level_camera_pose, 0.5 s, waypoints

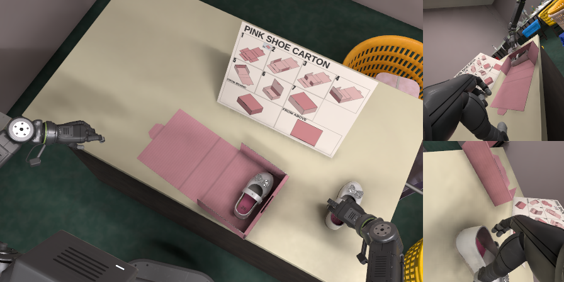R 386 1226 241, 21 94 27, -79 0 62, 73, tips 12 -4 104, 20 82 105, 5 82 105, -8 34 55, -18 33 50. L -340 1130 421, 37 93 6, -92 37 -13, 36, tips 13 -6 94, 13 -72 95, 5 -37 62, -8 -34 56, -18 -33 50. Base. Camera 1281, 0 93 36, 100 0 0
R597806310521594527421500562073t500500500i500500500m500500500r500500500l500500500 L415782355537593506408537487036t500500500i500500500m500500500r500500500l500500500 B500500500

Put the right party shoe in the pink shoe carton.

R597810310522594527421500562071t500503500i500498500m500498500l500501500 Lm500500501l500500501
